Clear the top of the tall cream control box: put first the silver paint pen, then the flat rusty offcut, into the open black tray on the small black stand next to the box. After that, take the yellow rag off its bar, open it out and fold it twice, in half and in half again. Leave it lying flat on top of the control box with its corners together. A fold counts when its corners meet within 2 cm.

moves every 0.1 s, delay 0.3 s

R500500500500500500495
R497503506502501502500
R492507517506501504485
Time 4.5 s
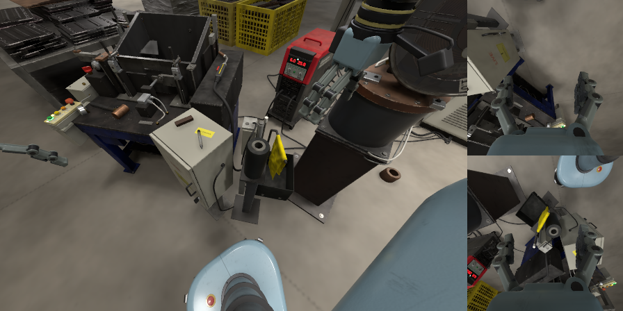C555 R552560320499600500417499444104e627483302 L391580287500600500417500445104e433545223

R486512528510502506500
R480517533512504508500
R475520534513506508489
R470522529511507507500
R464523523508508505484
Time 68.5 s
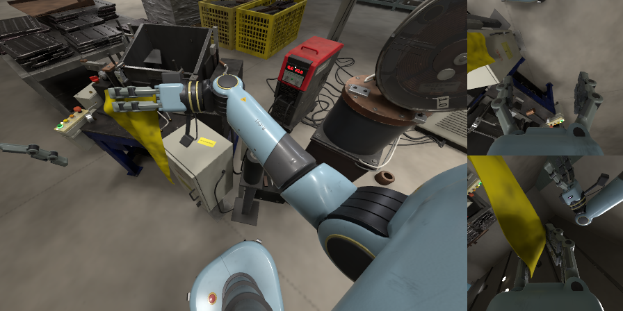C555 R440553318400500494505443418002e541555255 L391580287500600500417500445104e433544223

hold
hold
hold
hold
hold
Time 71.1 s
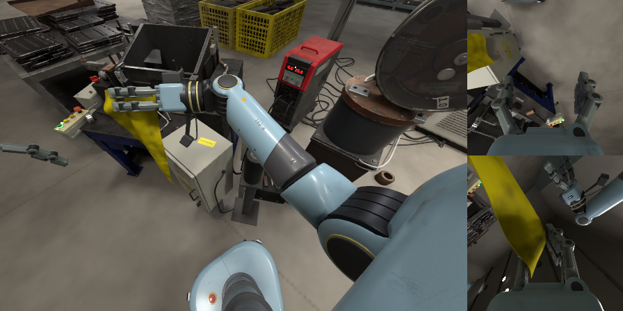C555 R440553318400500494505443418002e541555255 L391580287500600500417500445104e433544223

R503513499500503500500
R506528499500506500500
R509538501500509500500
R511541504500512500500
R514540509500516500500
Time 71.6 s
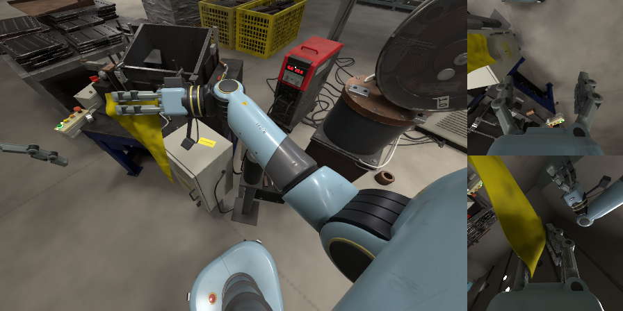C555 R442561318400500500501443418002e543555253 L391580287500600500417500445104e433544223

R516537514500518499500
R517532518500519499500
R519529521500519500500
R520528525498519500500
R522528527496519500500
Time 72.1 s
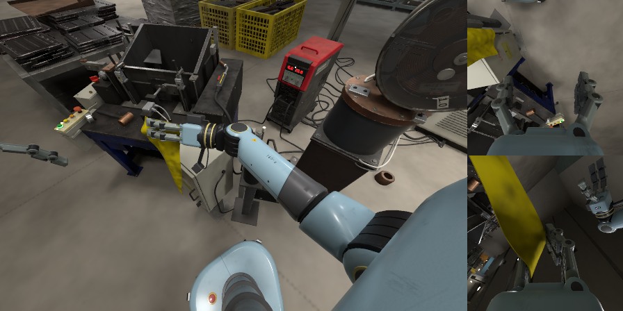C555 R450581325404499529477442422002e548556247 L391580287500600500417500445104e433545223

R523528528494518501500
R523527529493516501500
R523526531490513502500
R524527531488511503500
R525527530486509504500
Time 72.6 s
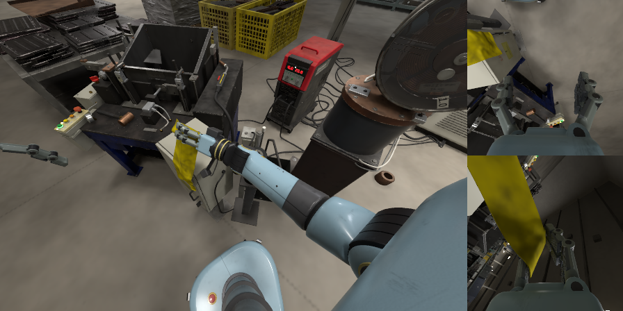C555 R460595338416501555457436436002e550556251 L391580287500600500417500445104e433545223

R524526530484506505500
R524525531483505505500
R525523531484505505500
R526521531485504505500
R526517532487503505500
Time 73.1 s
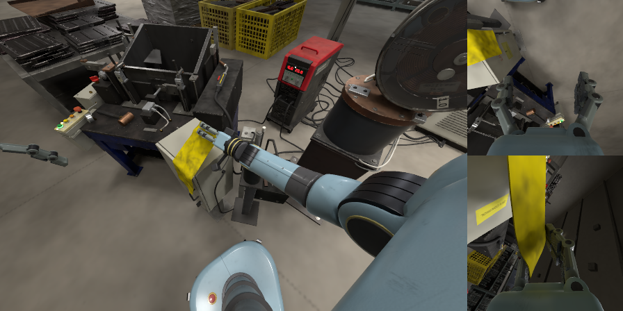C555 R474611357425513564456417465002e551555265 L391580287500600500417500445104e433545223

R526512532489503504500
R525509531490503503500
R523504528493502501500
R520499524496501500500
R518496521
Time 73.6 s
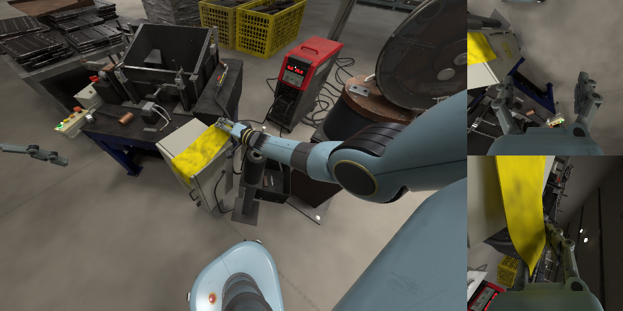C555 R488618374427520565462409486002e552551283 L391580287500600500417500445104e433545223

R516494518500500499500
R513493516501499499500
R512492514502500499500
R510491512502500500500
R509492510502500500500
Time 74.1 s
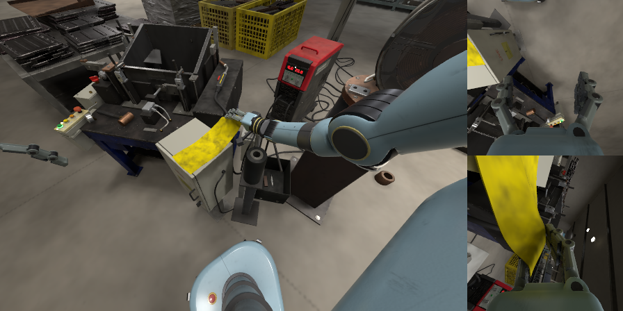C555 R497616384427522564461409487002e554546293 L391580287500600500417500445104e433545223

R505495506
hold
hold
hold
hold
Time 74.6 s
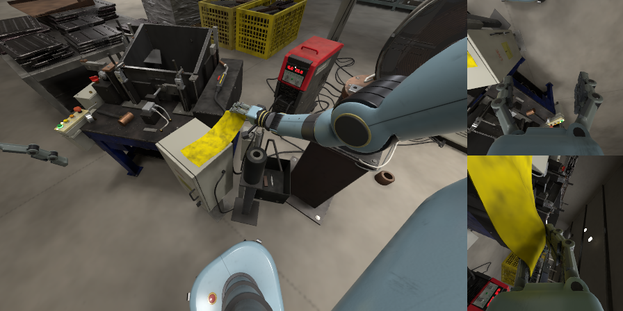C555 R500613388427521565461409485002e555545296 L391580287500600500417500445104e433544223

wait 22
R498496497504499497500
R495493495508498494500
R493491492511497491500
R492489490513496490500
R491488488514496489500
R490488489515496489500
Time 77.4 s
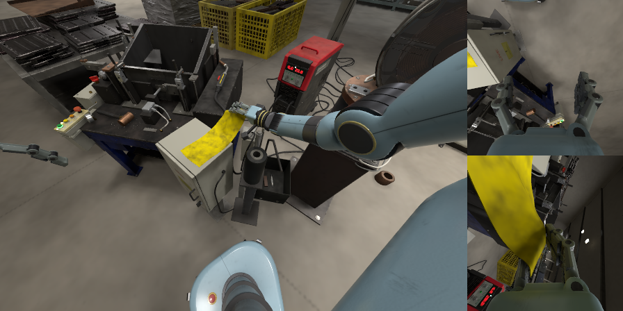C555 R498611386427520565456413477002e558548291 L391580287500600500417500445104e433544223

R490490489515496489500
R490491489515497489500
R489492488515497489500
R489492488515496489500
R489493488514496489500
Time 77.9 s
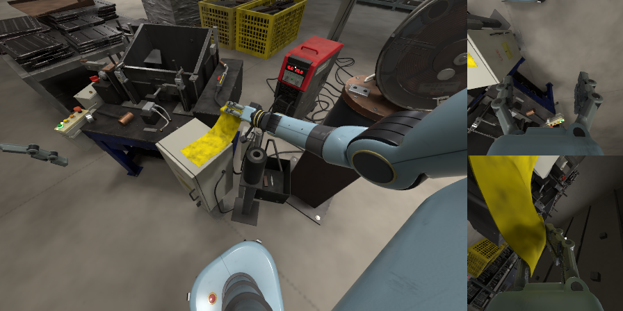C555 R493606380426518565442434453002e561552281 L391580287500600500417500445104e433544223

R489494489514497489500
R489496488514497489500
R488496488515497488500
R488496488515497488500
R488497487514496488500
